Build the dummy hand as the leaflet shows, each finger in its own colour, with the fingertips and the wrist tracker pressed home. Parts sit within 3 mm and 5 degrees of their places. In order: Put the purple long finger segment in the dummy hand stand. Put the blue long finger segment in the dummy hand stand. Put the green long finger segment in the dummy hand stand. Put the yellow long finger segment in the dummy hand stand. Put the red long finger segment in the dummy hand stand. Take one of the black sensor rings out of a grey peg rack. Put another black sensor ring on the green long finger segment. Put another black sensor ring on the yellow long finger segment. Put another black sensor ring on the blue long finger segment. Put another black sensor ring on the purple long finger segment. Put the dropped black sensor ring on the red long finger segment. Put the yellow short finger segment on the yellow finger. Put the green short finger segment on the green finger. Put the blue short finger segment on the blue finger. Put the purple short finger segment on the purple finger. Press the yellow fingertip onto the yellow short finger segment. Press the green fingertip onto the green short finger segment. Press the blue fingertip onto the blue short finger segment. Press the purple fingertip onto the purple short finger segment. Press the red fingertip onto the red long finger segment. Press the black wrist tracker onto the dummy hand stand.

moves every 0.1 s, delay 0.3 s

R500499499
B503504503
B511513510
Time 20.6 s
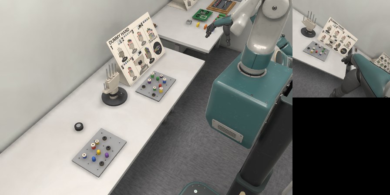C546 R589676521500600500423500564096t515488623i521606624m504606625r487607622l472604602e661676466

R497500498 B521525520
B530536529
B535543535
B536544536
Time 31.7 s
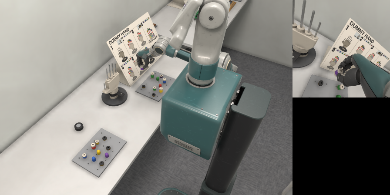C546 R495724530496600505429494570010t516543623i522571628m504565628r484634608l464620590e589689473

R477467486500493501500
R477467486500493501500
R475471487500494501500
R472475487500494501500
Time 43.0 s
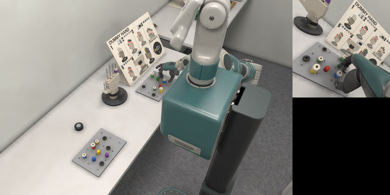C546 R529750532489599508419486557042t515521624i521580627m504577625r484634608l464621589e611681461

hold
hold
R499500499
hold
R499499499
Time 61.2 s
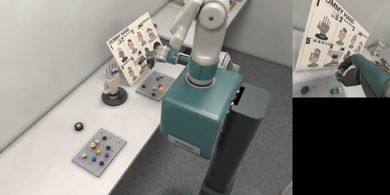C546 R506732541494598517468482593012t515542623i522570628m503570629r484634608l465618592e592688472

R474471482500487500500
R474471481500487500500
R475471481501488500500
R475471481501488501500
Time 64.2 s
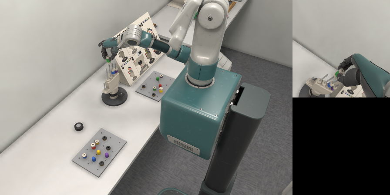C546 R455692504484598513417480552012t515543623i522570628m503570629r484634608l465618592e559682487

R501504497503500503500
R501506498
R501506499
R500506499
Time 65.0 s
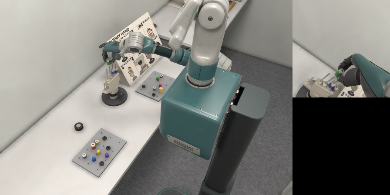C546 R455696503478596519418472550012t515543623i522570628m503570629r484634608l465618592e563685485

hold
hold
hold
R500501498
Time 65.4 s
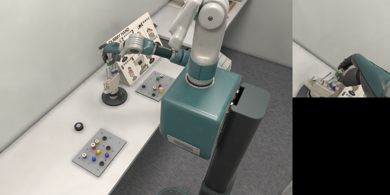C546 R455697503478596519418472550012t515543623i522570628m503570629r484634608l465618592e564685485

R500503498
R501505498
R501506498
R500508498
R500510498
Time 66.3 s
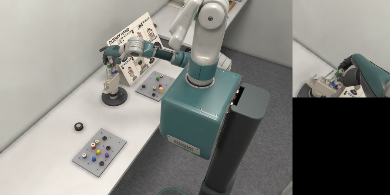C546 R455701503478596519418472550012t515543623i522570628m503570629r484634608l465618592e565687483

R500511498
R501511498
R501510499
R501508499
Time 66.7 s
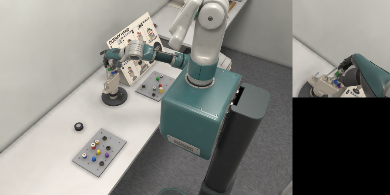C546 R455706503478596519418472550012t515543623i522570628m503570629r484634608l465618592e566688482

R501506498
R500504497
R500503498
R500503498
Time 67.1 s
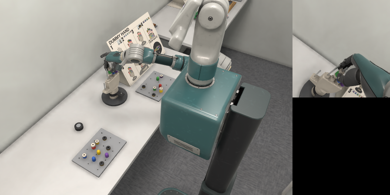C546 R455710503478596519418472550012t515543623i522570628m503570629r484634608l465618592e567690481

hold
hold
hold
Rt503495500i500502500m500502500
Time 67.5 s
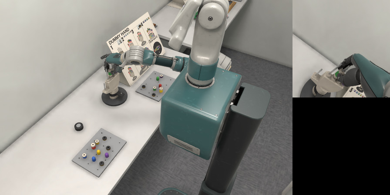C546 R455713503478596519418472550012t515543623i522570628m503570629r484634608l465618592e567690480

Rt506497500
Rt507497499i500502500m500503499
Rt502495500
Rt497494500i500502500m500501499
Rt495492501i499502499m500502499
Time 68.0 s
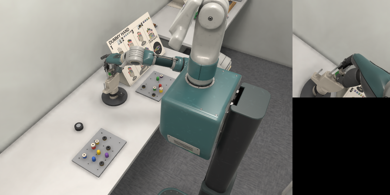C546 R455713503478596519418472550016t518540622i522571628m503571629r484634608l465618592e567690480

Rt496492502i499502500m501503500
Rt497491501i499502499m501503499
Rt498492501i500502500
Rt499494500i500502499m500501499
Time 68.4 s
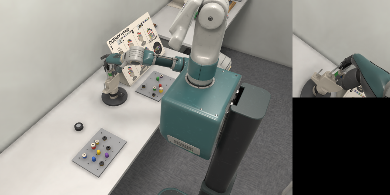C546 R455713502478596519418472550025t518533623i521573628m503574627r484634608l465618592e567690480

Ri500502499m500500499
Ri500502499
R500499499m500499499
R499497499i500500499
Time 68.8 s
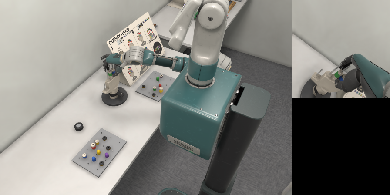C546 R455713503478596519418472550037t515524624i521576627m504576627r484634608l465618592e567690480

R498493500
R499485500i500499500
R500477499i500499500
R500470498
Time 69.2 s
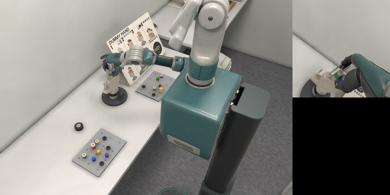C546 R455712503478596519418472550038t515523624i521577626m504575625r484634608l465618592e567690480

R503467498e497485512
R514476501500499499500
R527490502499499499500
R534506503
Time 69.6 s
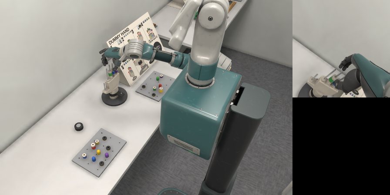C546 R454704503478596519418472550037t515523624i521576626m504575625r484634608l465618592e565688482

R535517503498500499500
R535523504
R535523504499499499500
R536523503499499498500
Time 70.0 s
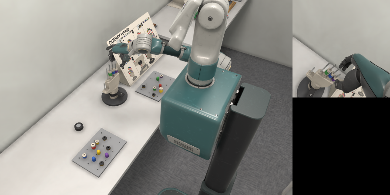C546 R464699504479596518418473550037t515523624i521575626m504575625r484634608l465618592e574681485

R537521503498500498500
R536522503498500499500
R535523503499499499500
R535523504499499499500
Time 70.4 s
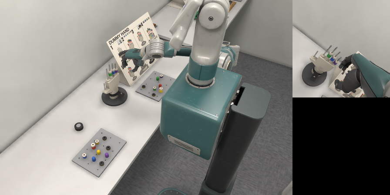C546 R479709506481597516417475549037t515523624i521575626m504575625r484634608l465618592e592673483

R536521504499500498500
R537521504498500498500
R537522504
R536522504499499499500
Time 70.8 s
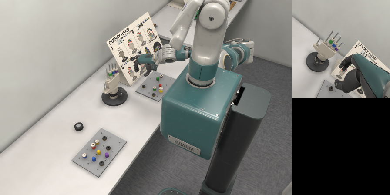C546 R496720509482597513416478549037t515523624i521575626m504575625r484634608l465618592e605665479

R534522503499499498500
R531524503499500498500
R528527502499500499500
R520530501
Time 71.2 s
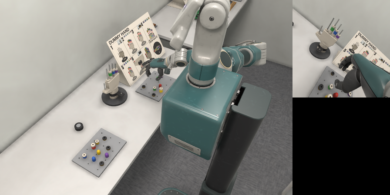C546 R512729511483598511415480549037t515523624i521575626m504575625r484634608l465618592e615662471

R512532501499500499500
R505529500
R501523499
R500517498
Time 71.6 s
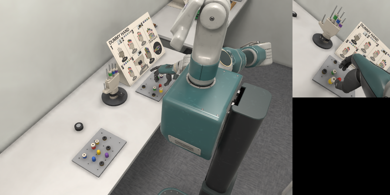C546 R522739512484598509415482549037t515523624i521575626m504575625r484634608l465618592e619661467

R500513498
R500510498
R500507499
R501504499
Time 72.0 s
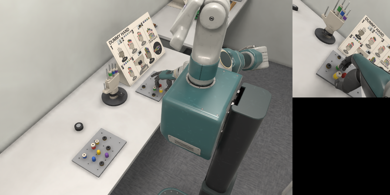C546 R523750512485599508414483549037t515523624i521575626m504575625r484634608l465618592e616666467

hold
hold
hold
hold
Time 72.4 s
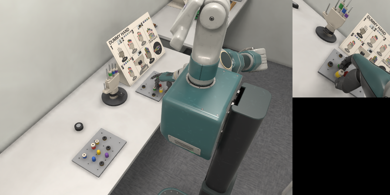C546 R523753512485599509415483549037t515523624i521575626m504575625r484634608l465618592e616668467

hold
R499500499
R499500500
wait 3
Rt498505501i501498501m499497501
hold
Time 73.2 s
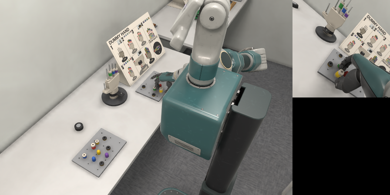C546 R523753512485599508415483549037t515523624i521575626m504575625r484634608l465618592e615668467

Rt499506501i501497501
Rt500508500m500497501
Rt501509499i501498501
Rt501510498i500498500m500497500
Rt501508498i500498500m500497500
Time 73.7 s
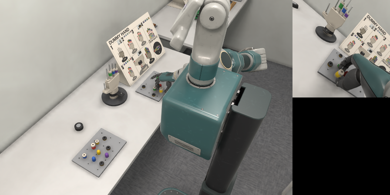C546 R523753512485599508415483549030t514528625i522573627m503572626r484634608l465618592e615668467

Rt501505499i500498500
Ri500498500m500497500
Rt501504499i500498500m500497500
Ri500498500
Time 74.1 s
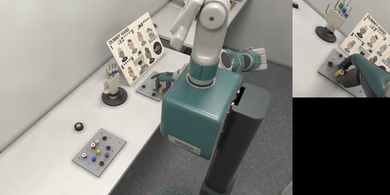C546 R523753512485599508415483549016t515539623i522571627m503569627r484634608l465618592e615668467

Ri500498500m500497500
Rt500502499m500497500
R499496499i499498500
R500492499t499501499i499498500
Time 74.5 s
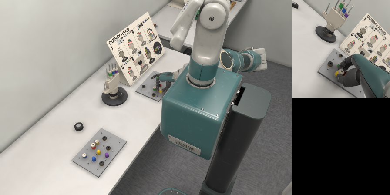C546 R523753512485599508415483549013t516540623i523569627m503568628r484634608l465618592e615668467

R500486499
R499479499t499503499
R497472498
R493467497500499500500
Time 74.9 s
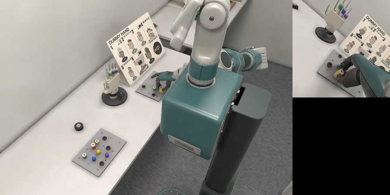C546 R523752512485599508415483549012t516540623i522569628m503566628r484634608l465618592e616667467

R485465496500498500500
R478465495500498500500e497495506
R472467495500497500500e494507504
R469469495500497500500
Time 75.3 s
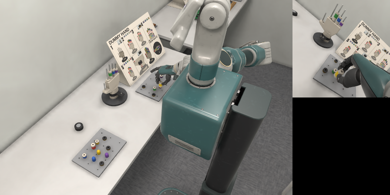C546 R522741512485599509414483549012t515540623i522568628m503566628r484634608l465618592e618661468

R467471494500496500500
R467473494500496500500
R468473494500497501500
R468473494500497501500
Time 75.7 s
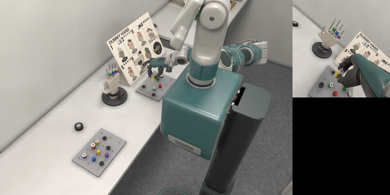C546 R510725510485599508412483545012t515540623i522568628m503566628r484634608l465618592e615661471

R468473492500496500500
R469473491500496500500
R471476492500497501500e471453527
R474479494501498501500e464431525
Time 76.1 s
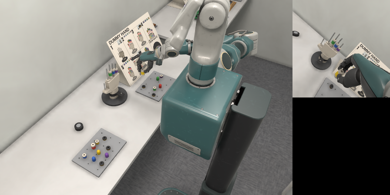C546 R497715508484598507410482541012t515540623i522568628m503566628r484634608l465618592e607656481

R475480494501498500500
R473476494500497500500
R470475493499496500500
R468474493500497501500
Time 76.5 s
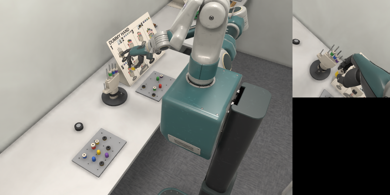C546 R484704505483598507408482536012t515540623i522568628m503566628r484634608l465618592e594635492

R466477492500497501500
R464481492
R463486491500499500500
R466493491
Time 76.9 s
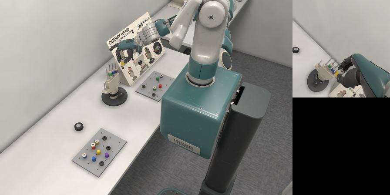C546 R471694503483598506407482532012t515540623i522568628m503566628r484634608l465618592e578615496

R472500493
R483506495
R493509497
R498509498
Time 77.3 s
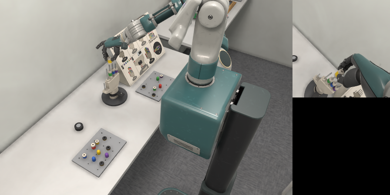C546 R457689500483598505406483530012t515540623i522568628m503566628r484634608l465618592e561607497

R500508499
R500506499
R500505499
hold
